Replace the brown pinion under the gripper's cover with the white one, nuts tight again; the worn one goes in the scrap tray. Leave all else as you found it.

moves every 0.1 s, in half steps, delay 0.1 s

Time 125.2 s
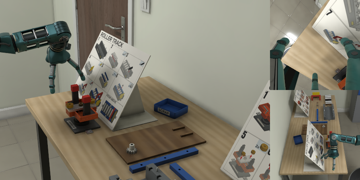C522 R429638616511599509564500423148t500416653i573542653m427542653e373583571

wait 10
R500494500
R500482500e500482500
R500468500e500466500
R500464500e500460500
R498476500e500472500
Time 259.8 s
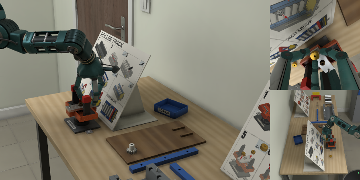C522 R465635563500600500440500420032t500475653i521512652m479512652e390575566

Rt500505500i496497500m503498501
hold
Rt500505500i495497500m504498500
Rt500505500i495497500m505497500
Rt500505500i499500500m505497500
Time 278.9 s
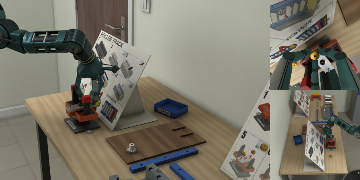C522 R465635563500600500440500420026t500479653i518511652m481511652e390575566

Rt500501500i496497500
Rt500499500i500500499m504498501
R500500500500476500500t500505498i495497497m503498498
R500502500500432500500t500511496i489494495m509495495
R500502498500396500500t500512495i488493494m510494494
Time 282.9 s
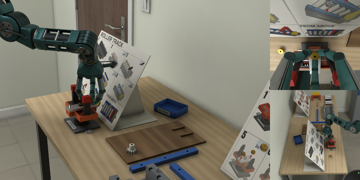C522 R465635563500600499507499400020t500482652i515509652m484509651e401568563

R500498500502408500500t500513494i485491492
R500498502502452502500m514491492
Rt500511495i487492493m512493494
Rt500509496i490494494m509494495
hold
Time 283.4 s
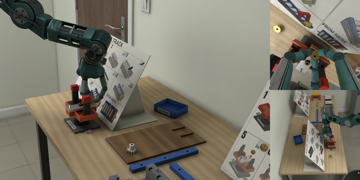C522 R465635563499600500557501418020t500482652i515509652m484509652e414557562

hold
Rt500507497i492495496m507495496
R500498500500502498500t500502499i497498499m503498499
Rt500499500i501500500m499500500
R498498500498510500500t500499500i501501500
R500500500498548500500t500498500i501501500m499501500
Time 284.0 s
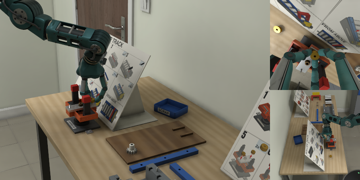C522 R465635563500600500556500417022t500481652i517510652m483510652e413558562

R500502500500588500500t500498500i502501500m498501500
R498500500500610500500t500497500i503502500m497502500
R498500500500614500500m498501500
R498500500500614498500t500498500i502501500
R500500502500608498500m499501500
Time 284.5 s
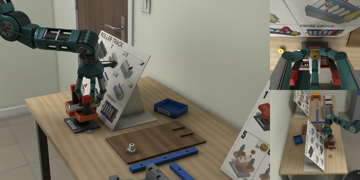C522 R465635563499600499498499400028t500477653i519511652m480511652e400569563

R500500502500570498500t500499500
R500500502500528498500
Ri501500500
R500502500500500500500
Rt500503500i498499500m502499500
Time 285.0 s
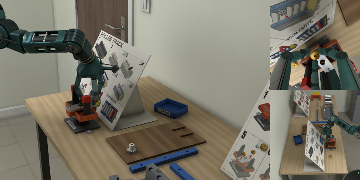C522 R465635563500600500440500420032t500476653i521512652m479512652e390576566

R500500500t500505500i496498500m504498500
Rt500505500
Rt500505500i496498500m504498500
Rt500503500i496498500m504498500
Rt500500499i499500500
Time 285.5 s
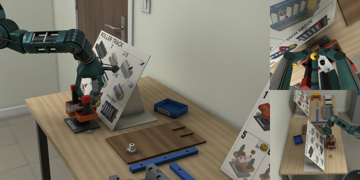C522 R465635563500600500440500420023t500481653i517510653m483510652e390575566

Rt500504498i496497498m504498498
Rt500510496i490494495m510494495
R500500500500492500500t500511496i488493494m511494494
R498500500500454500500
R498500498500412500500
R498500498500388500500i488493494m511493494
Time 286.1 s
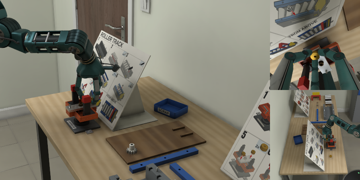C522 R465635563500600500458500409020t500482652i516509652m484509652e392574565

R500500498500384502500t500511495i487492493m513493493
R500500498500382502500t500513494i486491492m514492492
R498498500500390502500i485491491m515491491
R498498500500428502500
R498498500500470502500
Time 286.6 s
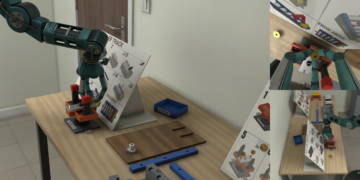C522 R465635563501600500552500414019t500482652i516509652m484509652e410560562

hold
R498498498
hold
hold
R500498498500502500500t500510496i488493494m511493494
Rt500503498i496498498m504498498
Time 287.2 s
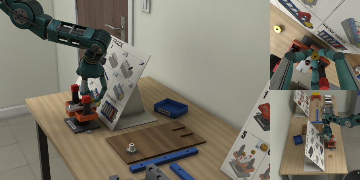C522 R465635563500600500557500418019t500483652i516509652m484509652e413557562

R500498498500504500500t500499500i501500500m499500500
R500500498500510500500t500499500i501501500
R500500498498548500500t500499500i501501500m499501500
R500500498498588500500t500498500i502501500m498501500
R498500500500610498500t500497500i503502500m496502500
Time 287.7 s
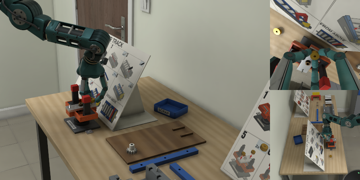C522 R465635563500600499545500411024t500480653i517510652m483510652e411560562

R498500502500614498500t500497499
R498500502500616498500t500498499m499501500
R498500502500608500500
R498500502502570498500t500499500m499500500
R500502502i501500500
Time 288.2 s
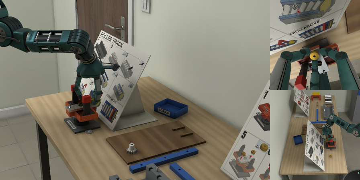C522 R465634563499600499451499413031t500476652i520512652m480512652e393574565

hold
hold
Rt500502500i498499500m502499500
Rt500504500i496498500m504498500
Ri496498500
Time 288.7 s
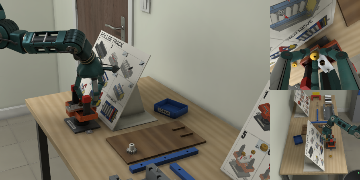C522 R465635563500600500440500420032t500476652i521512652m479512652e390576566

Rt500504500i496497500m504498500
Rt500504500i496497500m504498500
Rt500504500i495497500m500500501
Rt500502499i496497498m504498498
R500500500t500507496i490494494m511494494
R500500500500494502500t500508496i488493493m513493493
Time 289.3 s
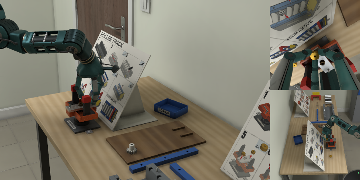C522 R465635563500600500441500420022t500481653i516509653m483510653e390576566

R500500500500456502500i489494494m511493494
R500500500500412500500
R500500500500388500500
R500498500500384500500t500509496i488493493m512493494
R500498500500382500500t500510495i486492492m513492493
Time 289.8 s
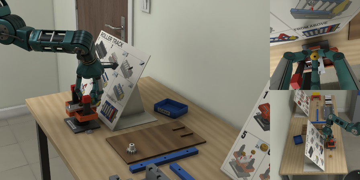C522 R465635563500600499486499401020t500481652i515509652m484509652e399570563

R500498500502390502500t500512495i485491491m515491492
R500498500502428502500
Rt500511495
hold
hold
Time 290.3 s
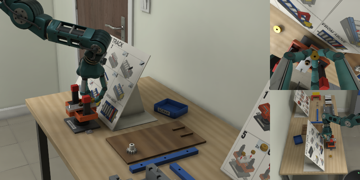C522 R465635563500600500556500417019t500482652i515509652m484509652e413557562

Rt500506497i492495496m507495496
Rt500500501i499500500m500500501
R500498500500502500500t500499500i501500500m499500500
R500498500500510500500t500499500i501501500m499501500
R500500500498548500500t500498499i501501499m499501499
R500500500498588500500t500497499i502501499m498501499
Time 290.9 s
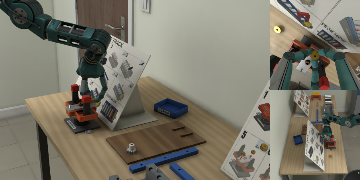C522 R465635563500600500555500417023t500480652i517510653m483510653e413558562

R498502500500610498500m498501500
R498500500500614498500t500498500i502501500
R498500502500616500500i503502501m498501501
R498500502500608500500t500499501
R498500502500570498500
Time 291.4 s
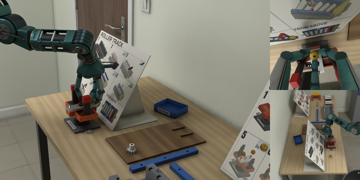C522 R465634562499600499468499405029t500476652i519511652m480511652e396572564

R500500502500528498500
hold
R500502500500500500500
hold
Rt500503500i497498500m503499500
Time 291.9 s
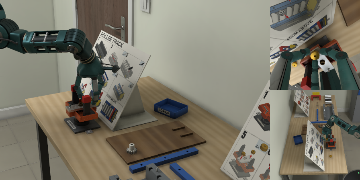C522 R465634563500600500440500420032t500476652i521512653m479512653e390575566

Rt500505500i495497500m504497500
Rt500505500m505497500
Rt500505500i495497500m505497500
Rt500501500i499500500m505497500
Rt500503499i495497498m504498498
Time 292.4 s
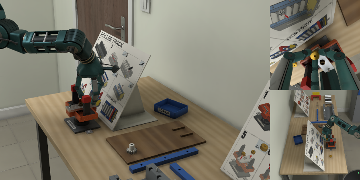C522 R465635563500600500440500420022t500480653i517510653m484509653e390575566

R500500500t500508496i489494494m510494494
Rt500510495i487492493m512493493
R500500500500492500500
R500500500500454500500
R500500500500412500500
R500500500500388500500
R500500500500384500500t500510496i487492493m513493493
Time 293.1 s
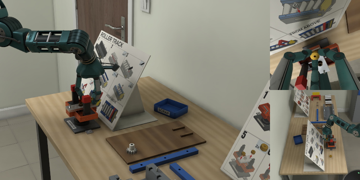C522 R465635563500600499467499406020t500481652i516509652m485509652e395572564

R500500500500384502500t500512495i485491492m514492492
R500498500502390502500t500513494i484490491m516491491
R500498500502428502500
hold
R500498500500496500500t500510496i486492493m513492493
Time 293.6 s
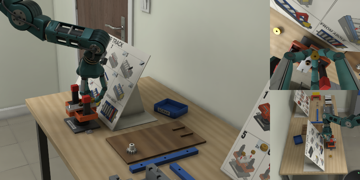C522 R465635563500600500552500415019t500482652i516509652m485509652e413558562

Rt500508496i489493494m511494494
Rt500506498i491495496m508495496
Rt500502499i497498499m503498499
R500500500500502500500t500499500i501500500m500500499
Rm499500500
R500500500500510500500t500499500i501501500m499501500
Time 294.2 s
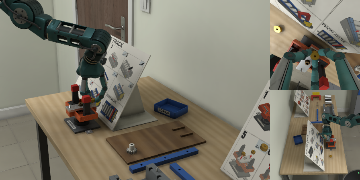C522 R465635563500600500556500417022t500480652i517510653m484509653e413557562

R500500500498548500500t500498500i502501500m498501500
R500500500498588500500t500496500i504502500m497502500
R498500500500610500500t500496499
R498500500500614498500t500499500
R496500499500616498500m498501500
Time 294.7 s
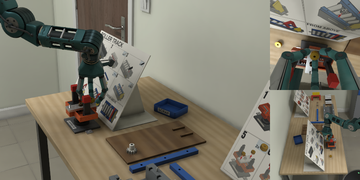C522 R465635563499600499508499400030t500476652i521512653m481511653e404566562

R498500502500608498500t500500501
R500500502502570498500t500499500
R500500502500528498500
hold
hold
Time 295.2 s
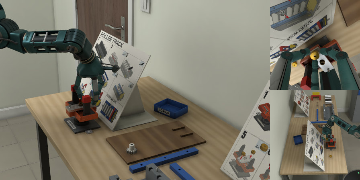C522 R465634563500600500440500420033t500475653i522512653m479512653e390575566

Rt500503500i497498500m503498500
Rt500505500i495497500m505497500
Rt500505500i495497500
Rt500505500i495497500m505497500
Rt500501500i495497500m501499500
